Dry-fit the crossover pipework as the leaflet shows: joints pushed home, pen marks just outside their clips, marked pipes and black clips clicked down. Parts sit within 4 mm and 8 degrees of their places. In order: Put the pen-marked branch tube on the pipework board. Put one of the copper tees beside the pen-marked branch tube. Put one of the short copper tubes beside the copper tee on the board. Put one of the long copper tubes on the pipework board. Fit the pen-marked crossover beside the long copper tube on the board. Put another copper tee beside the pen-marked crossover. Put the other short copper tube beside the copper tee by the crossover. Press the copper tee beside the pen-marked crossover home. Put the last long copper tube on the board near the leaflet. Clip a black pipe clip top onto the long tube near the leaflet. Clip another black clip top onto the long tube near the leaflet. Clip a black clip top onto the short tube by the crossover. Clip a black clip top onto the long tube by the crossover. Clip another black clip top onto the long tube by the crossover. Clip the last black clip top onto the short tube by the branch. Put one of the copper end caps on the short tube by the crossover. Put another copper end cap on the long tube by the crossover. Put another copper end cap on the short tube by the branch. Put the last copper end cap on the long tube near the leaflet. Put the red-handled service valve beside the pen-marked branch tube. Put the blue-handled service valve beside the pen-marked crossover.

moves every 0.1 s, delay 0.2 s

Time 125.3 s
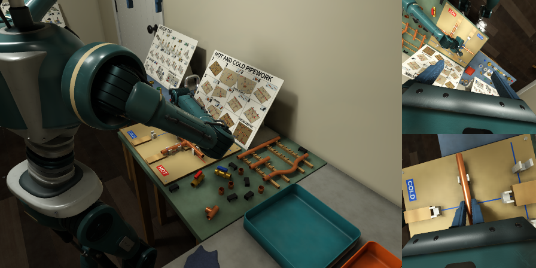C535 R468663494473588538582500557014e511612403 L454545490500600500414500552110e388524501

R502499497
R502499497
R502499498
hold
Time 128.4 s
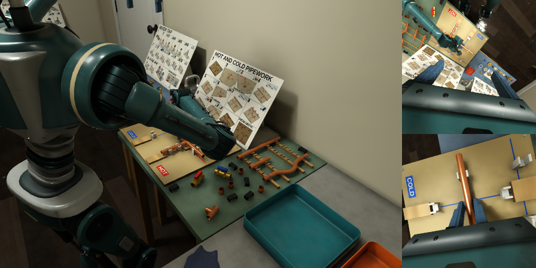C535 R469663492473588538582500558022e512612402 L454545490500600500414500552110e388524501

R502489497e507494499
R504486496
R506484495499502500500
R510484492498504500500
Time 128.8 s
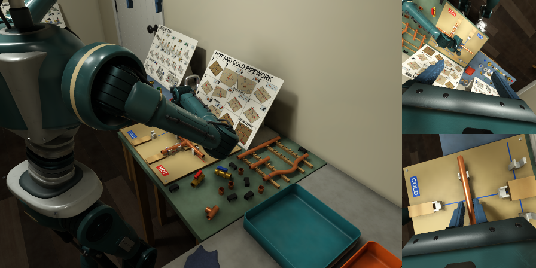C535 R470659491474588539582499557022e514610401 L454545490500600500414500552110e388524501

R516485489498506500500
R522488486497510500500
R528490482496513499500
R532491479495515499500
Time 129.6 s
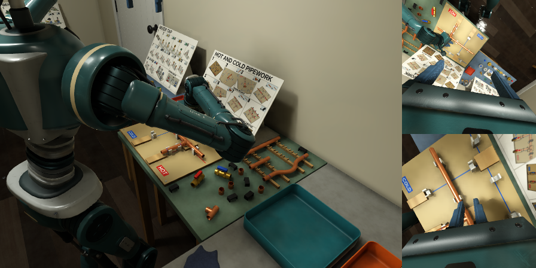C535 R490648478487592536595503530022e522603389 L454545490500600500414500552110e388524501

R535493477494517499500
R535494477495517499500
R535494477495517499500
R534494476494517499500
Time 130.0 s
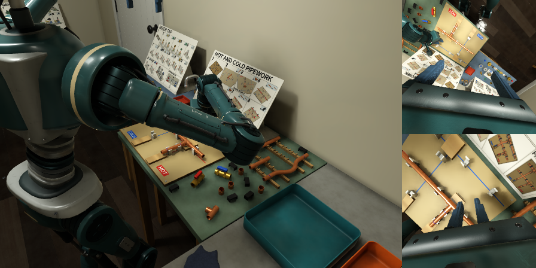C535 R505645468496595530600503504026e525597381 L454545490500600500414500552110e388524501

R534495476494517500503
R535497476495517501500
R535499475495517501495
R534502474495517501500e502485485
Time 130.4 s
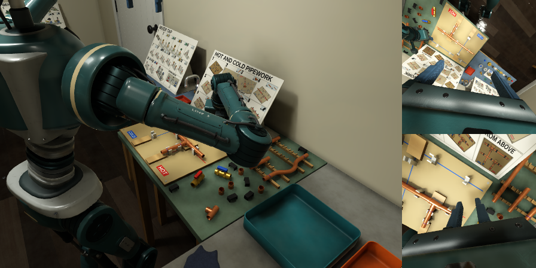C535 R521643458504597522597501478029e527591373 L454545490500600500414500552110e388524501

R532504473495517502500
R532505473495517503500
R532507472495517503500
R532507472496517503500
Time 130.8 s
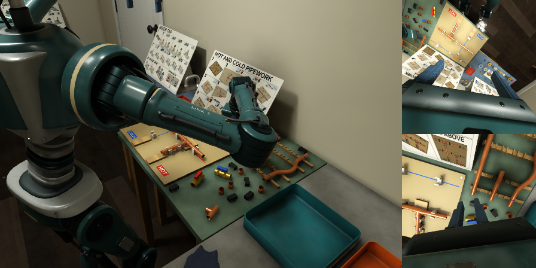C535 R535643447505599513588502453024e528585366 L454545490500600500414500552110e388524501

R533506473496517503500
R532506474496517503500
R529507476496516503500
R526509480496513502500
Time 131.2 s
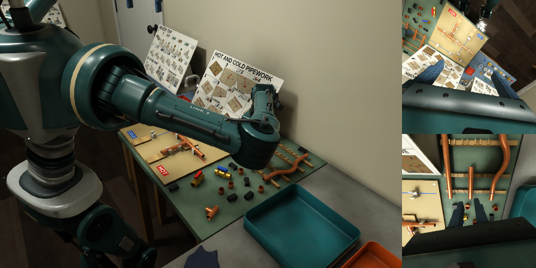C535 R549646435503600506573502432024e527582361 L454545490500600500414500552110e388524501

R521510484497510501500
R515513488498507501500
R510515492499504500500
R506517496499502500500
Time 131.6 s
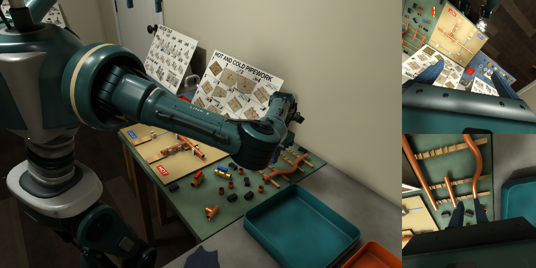C535 R560650427500600501559500420024e527582360 L454545490500600500414500552110e388524501

R504516498
R503514499
R502511500
R501508500
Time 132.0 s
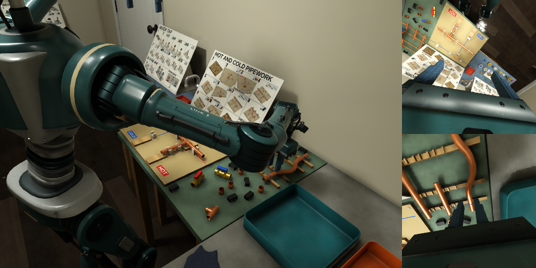C535 R563657425500600500557500418024e527585362 L454545490500600500414500552110e388524501

R500505499
R500503499
hold
hold
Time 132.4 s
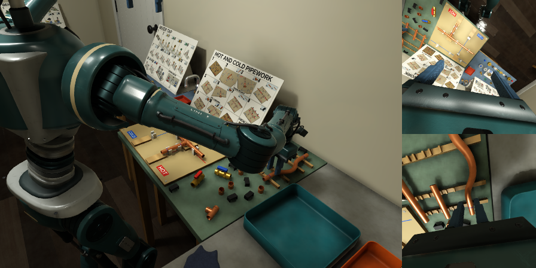C535 R563660425500600500557500418024e527587363 L454545490500600500414500552110e388524501

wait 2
R500501500
R500502500
R500504500
R501506500
R501507500
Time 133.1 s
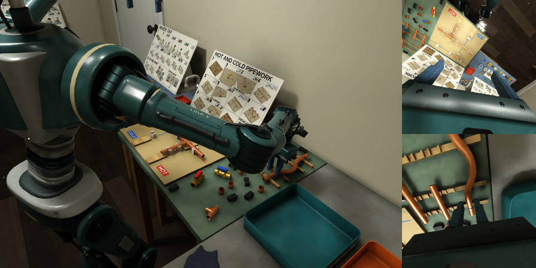C535 R563661425500600500557500418024e527587363 L454545490500600500414500552110e388524501

R500507501
R500507501
R500506500
R500504500
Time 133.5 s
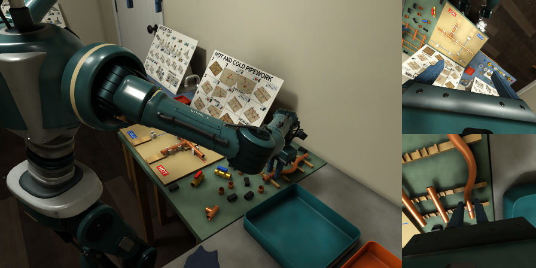C535 R563664425500600500557500418024e526588363 L454545490500600500414500552110e388524501

R500503500
hold
hold
R500500501500500500476
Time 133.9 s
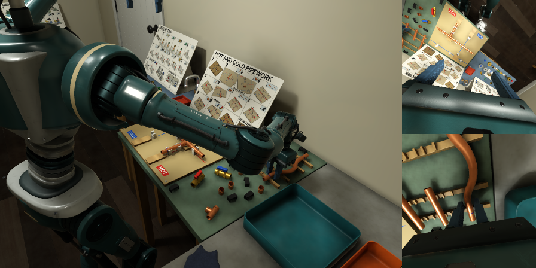C535 R563666425500600500557500418024e526589364 L454545490500600500414500552110e388524501

hold
hold
hold
hold
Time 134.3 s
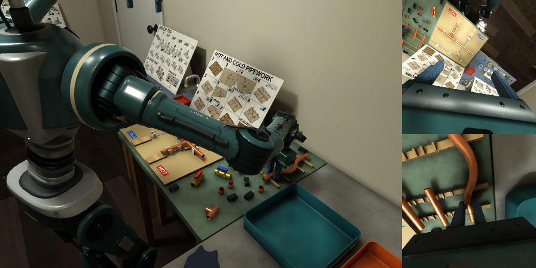C535 R563666425500600499557500418015e526589364 L454545490500600500414500552110e388524501

hold
R500499500 L500502501500499500500
R500497500 L500504502500497500496e496496500
R500494500 L500507503500494500500e494495500
R500491500 L499509503500492500494e493497501
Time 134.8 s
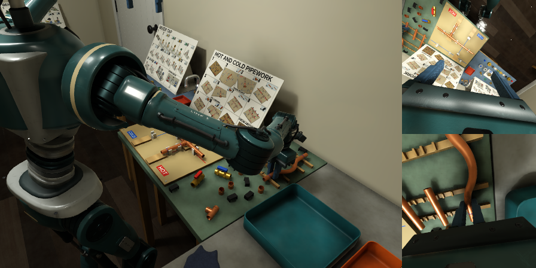C535 R563666425500600499557500418015e526589364 L454545490500600500414500551110e388524501

R499488499 L499512505500489500500e492497501
R499484499 L499515507500487500495e490495501
R497481498 L499517507500486500500e490494501
R495478496 L499517508500486500495e491495500
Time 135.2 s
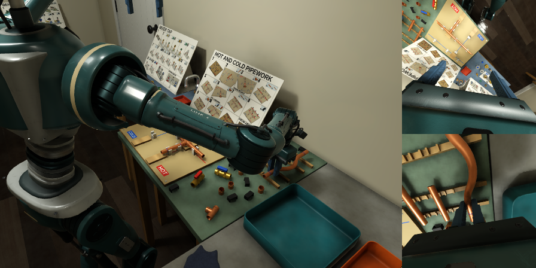C535 R563662425500600499557500418015e526588363 L454550492500600500408500538097e385522502

R492476495500499500500 L499517507500486500500e493499502
R489475496500497500500 L499517507500486499495e494503504
R483477497500494499500 L499517508500486499500
R478481499500491499500 L499517508500486500495
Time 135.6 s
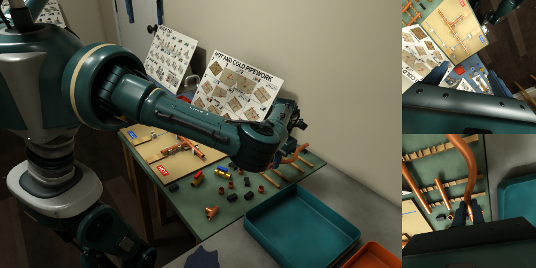C535 R560652424500600500558499419015e527582359 L454557495500600500402500518087e381520502

R473485500499488499500 L499517507500486500500
R469488501498485499500 L499517507500485500495
R467490502498483499500 L499517507500485500500
R466491504499483499500 L499517507500486500495
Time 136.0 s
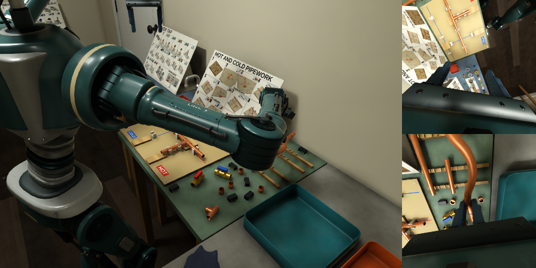C535 R550644423502600499570498428015e526576354 L453565498500600500400500496077e379523504

R466492504499483499500 L499517507500486500500
R466492503499483498500 L499518507500486500495
R467493503499483498500 L499517507500486500500
R469493505499482498500 L499517507500486500496
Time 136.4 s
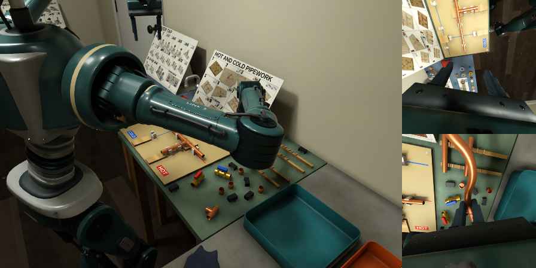C535 R535640424505600498586494449015e526574352 L453573502500600500403500474067e378525506

R473493508500483497500 L499517507500486500500
R477495511502484496500 L499518507500486500495e498502502
R482497514503484495500 L499518508500486500500
R487498517504484495500 L500517507500486500495
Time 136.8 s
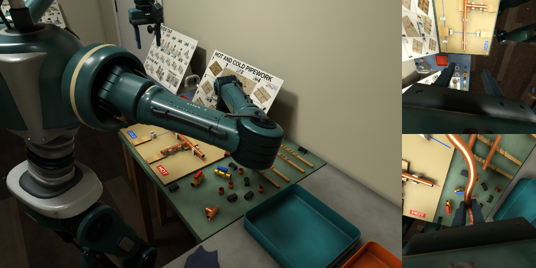C535 R522637427510599499596490473015e526575353 L452580505500600500411499454058e377528508

R490499520505484494500 L500517507500486500500
R492499521506485494500 L500515507499486500497
R492499521506485493500e502507510 L501514505498486501500
R492500521506485493500 L503513503497487501500
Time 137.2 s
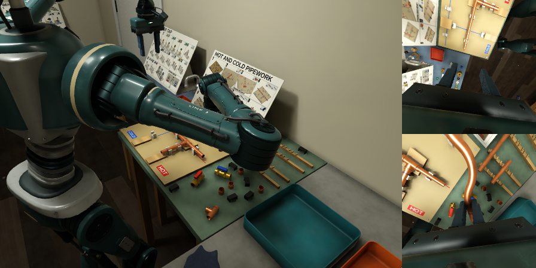C535 R517636434518598509598483496015e527580357 L452588508500600499423499436050e377529509

R492500521506485493500 L505512502495488502500
R491500521506485493500 L506510501493488503497
R491499522506484493500 L507510499492489503507
R492499521506484494500 L507509499492489503500
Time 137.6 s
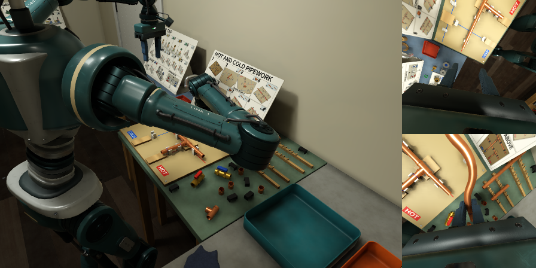C535 R513636443524594522595472516015e527583361 L454593510497600493437493422047e379533510

R492499521506485494500 L507509499492489503500
R491499521506485493500 L508509499493488502497
R490499521506485493500 L508508499493488502500
R490498521506485493500 L507508499492489503500
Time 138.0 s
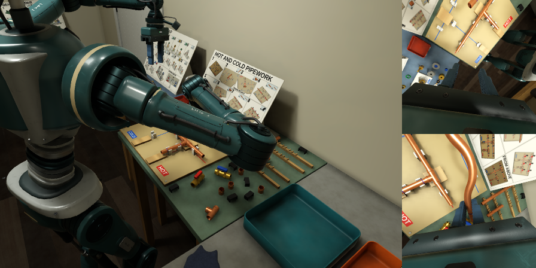C535 R510636453526589536585461535015e527587365 L457597509495598480452480414045e384538510

R490498521506485494500 L507508499492489503500
R491499521506485494500 L508509499492489503497
R491498522506484493500 L509509499492489503500
R491498522506484493500 L509509500492488503500
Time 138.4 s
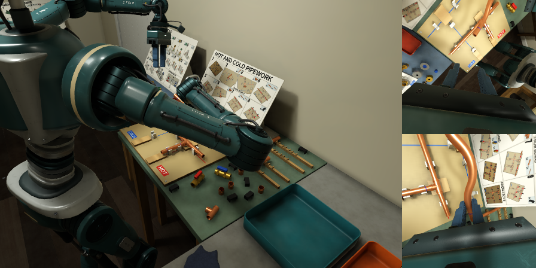C535 R505636462525583550571449549015e527591368 L460601509496595468469468411041e388543510

R490499521506485494500 L509509499492488503500
R490499520506485494500 L508508499492489502497
R490498521506485493500 L508508499492489502500
R490498521506485493500 L508508500492489503500
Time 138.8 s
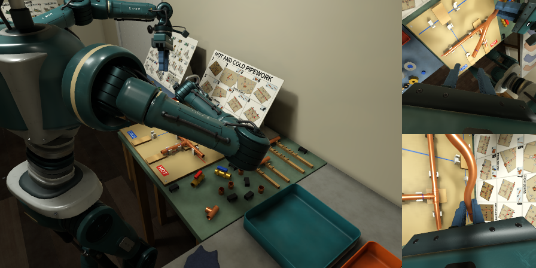C535 R501635471520576562552438559015e526593371 L464605509498590456486456411038e393549509

R489498520506485493500 L508508499493490503500
R489499520506485494500 L507508498494491502500
R489498520506484494500 L505508497496493502500
R489498520506484493500 L504508497497495501503
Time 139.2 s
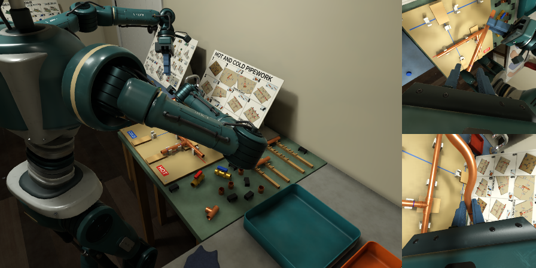C535 R496635481512568572531428563015e526595375 L467609508503584446502446416037e396555508

R489499519505485493500 L503508495
R490499518505486494500 L501509494499499500496
R491499516505488495500 L500509494
R493499513504490496500 L500509494e499500501
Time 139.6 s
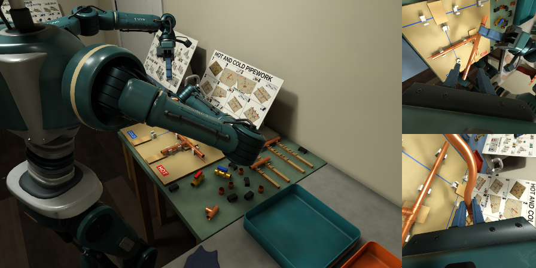C535 R492634489501562579509421561015e525596379 L469612506505582443508442419040e397558508

R494499509503493498500 L501509494
R496499505502496499500 L501509494
R498500502500498499500 L500509494
L500508494
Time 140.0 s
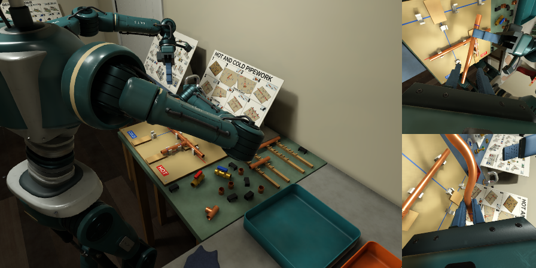C535 R489634494493557582496418557015e525596382 L469616504505582442508442419036e397559508

L500507495
L501505497
L501504498
L500503498
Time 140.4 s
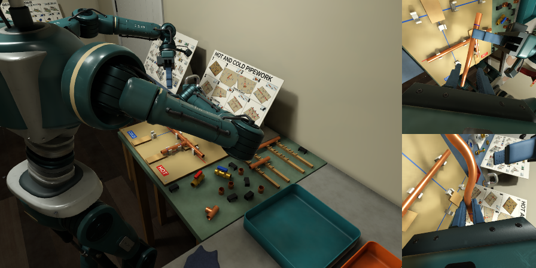C535 R489634495493557582495418557015e525596383 L469619501505582442508442419036e396560509

hold
L500500500
hold
hold
hold
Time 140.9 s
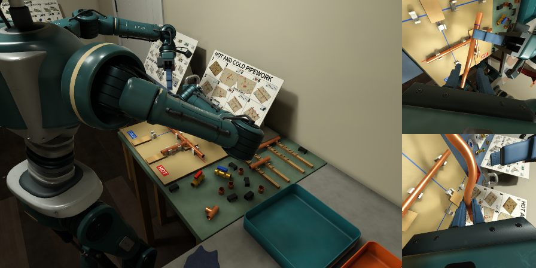C535 R489634495493557582495418557015e525596383 L469620501505582443508442419036e396561509

L500501499
L500503498
L500506496
L501508495
L501509494500499499500
L501509494
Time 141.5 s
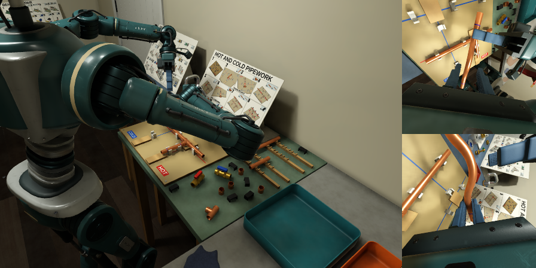C535 R489634495493557582495418557015e525596383 L469622500505582442508442419036e396561509

L500509494
L501509494
L501509494
L501508494
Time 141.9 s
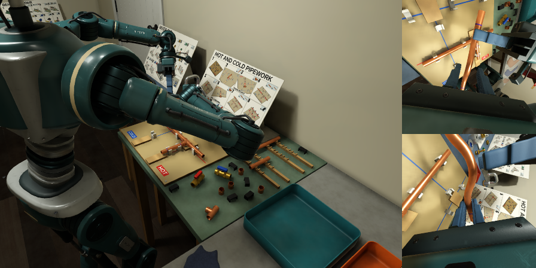C535 R489634495493557582495418557015e525596383 L470626497506582443508442419036e396563509

L501506495
L501504497501500499500
L500502499
hold
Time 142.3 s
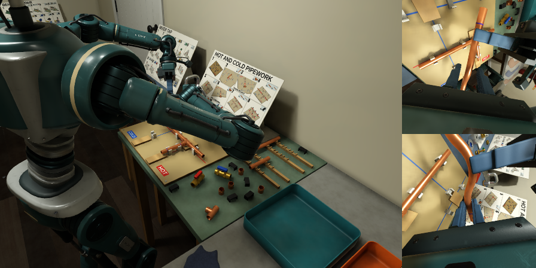C535 R489634495493557582495418557015e525596383 L470629495506582443508442419036e396565509

hold
L500500500500500500463
hold
hold
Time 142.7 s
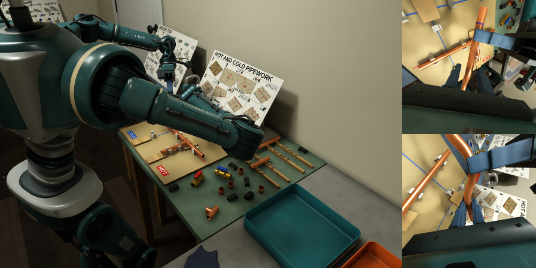C535 R489634495493557582495418557015e525596383 L470630495507582443508443418036e396565509

hold
hold
hold
hold
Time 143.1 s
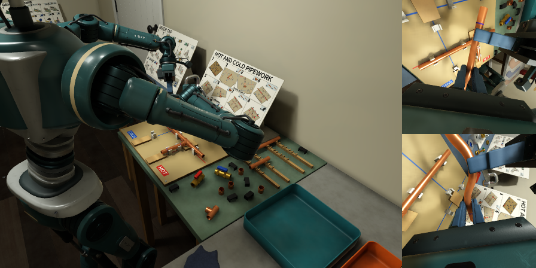C535 R489634495493557582495418557015e525596383 L470630495507582443508443418015e395565509

hold
hold
R500500500500500500516
hold
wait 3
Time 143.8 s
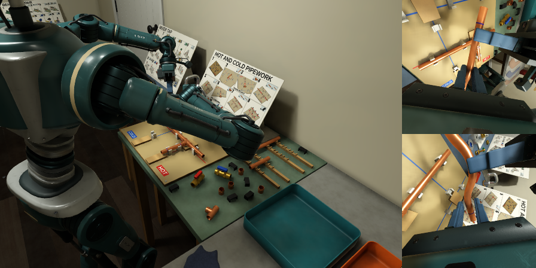C535 R489634495493557582495418557029e525596383 L470630495507582443508443418014e395565509

hold
R500499498
R500498496
R501496493
R501493491
R501491488
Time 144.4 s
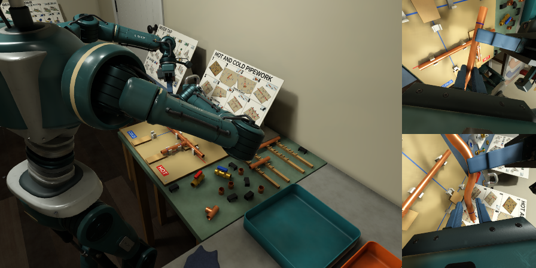C535 R489633494493557582495418557031e526595382 L470630495507582443508443418014e395565509

R502491486499501501500
R503492484497502502500
R503494485495504502504
R505497485493506503500
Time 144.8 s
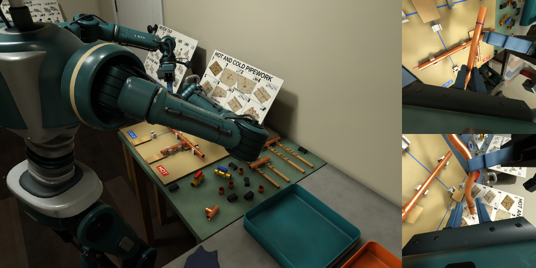C535 R489630489493558581496418558031e527592378 L470630495507582443508443418014e396565509

R507499486490508505500 L500500500500499500500
R508501486488510506500 L500500500501498501500
R507502486487511506500 L500501500502498501500
R508502486486512506500 L500502500505496502500
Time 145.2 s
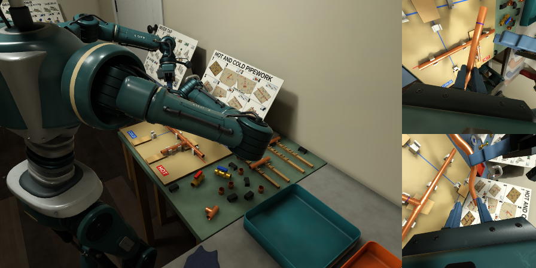C535 R492628482497566575505425566035e528588375 L470630494507582443508443418014e395565509

R508503486486512506500 L500503500507494503500
R508503486487511506500 L499504500509492504500
R507503485486511507505 L499504500511490504500
R507502485486512507500 L499505500512489504500
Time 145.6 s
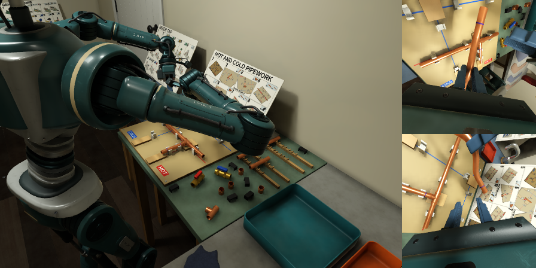C535 R495629476502580560524441577035e529586377 L470631494508586449515449415014e395562510

R507503486486512506500 L499505500512489505500e505478495
R507502486486511506500 L499505499512490505500
R507502485486511506500 L499504499513490505500
R507502485487511506500 L499504500513489505500
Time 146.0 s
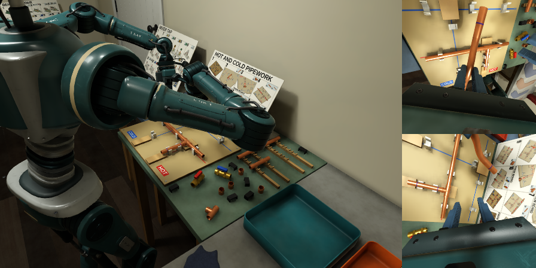C535 R498630469503591542543461581040e529585379 L470633494508594466532465412014e395554509

R507502485487512506500 L499504500512489505500
R507502485487512506500 L498505500511490505500
R506501485488512506504 L498506500510491504500
R506502484490514505500 L498508500508493503500
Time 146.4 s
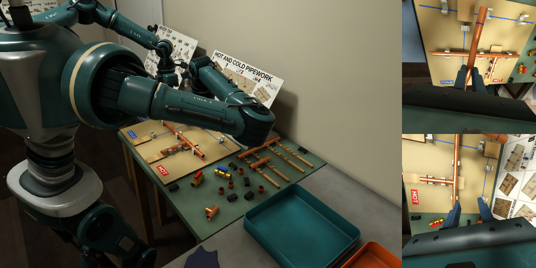C535 R501631463500597523560482578040e530584382 L469635494505599486548485413014e400546505

R507503483492515503500 L499510499506495502500e508502493
R507503482495516502500e502495487 L500513500e506508497
R507503481497518501500 L500515500501499501500e503513501
R507503481498519501500 L500516501e502515503
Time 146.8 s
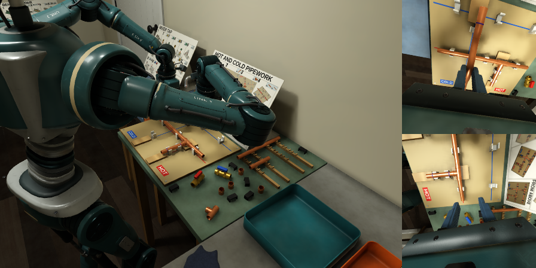C535 R504632456495600508575498566044e530584381 L468638494501600499557498418014e405544500

R507504481499519500504 L500517500e501516503
R508504481499518500500 L500517500e501515503
R508505481499518500500 L500516500e500516503
R507504481499519500500 L500513500e500513502
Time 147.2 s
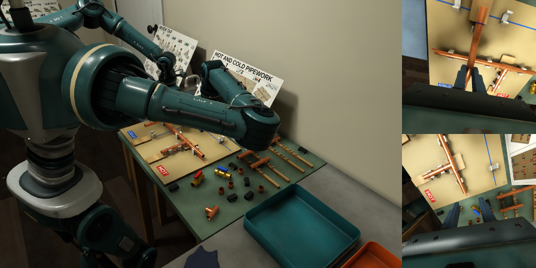C535 R507633448496600506591501542044e530581373 L468645494500600499558500419014e406550501

R507504481499519500500 L500511500
R507503480498519500500 L500507500
R507504480498519500500 L500505499
R507504481499518501500
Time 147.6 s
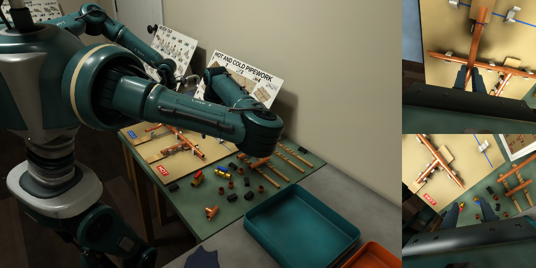C535 R510635439498600506599501515048e529577364 L468651494500600499558500419014e406556502

R507504481499518500500 L500501500
R507504481499519500505
R508504481499519500503
R508504481499518500500
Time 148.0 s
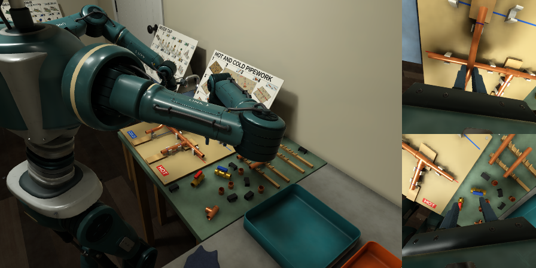C535 R513637431499600504599502486048e528573356 L468653494500600499558500419014e406557502

R507504481499518500500
R507504480499519500500
R507504480499519500500
R507504481499519500500
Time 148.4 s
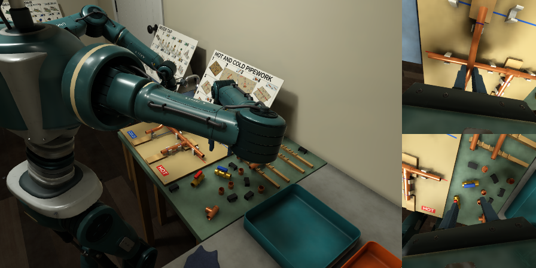C535 R517639423500600503591501459051e525568348 L468653494500600499558499419014e406557502

R506504481498519501503
R505505481499518501500
R504505483499518500500
R501506484499519500500
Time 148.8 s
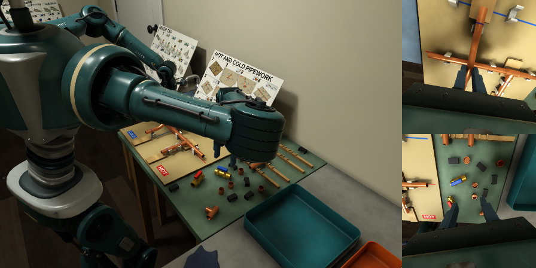C535 R520640414500600501575500434051e522562342 L468653494500600499558499419014e406557502

R498507485499519500500
R496507487500519500500
R495507488500519501500
R494507488500518501500
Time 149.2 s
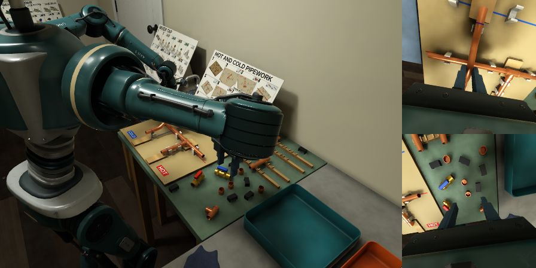C535 R520643407500600500554500416054e519558339 L468653494500600499558499419014e406557502

R493508488500518501500
R493508488500519500500
R494508488500519500500
R494508488500519501500
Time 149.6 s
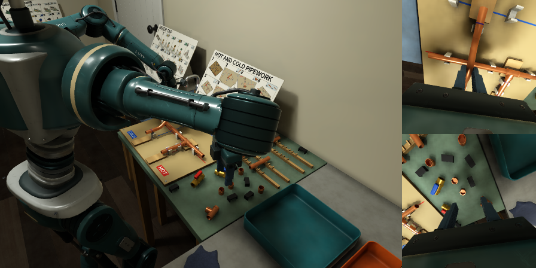C535 R518646402499600500528500404054e518554336 L468653494500600499558499419014e406557502

R494508488500519501500
R494508488500518500500
R494508488500518500500
R494508488500519501500e496498495
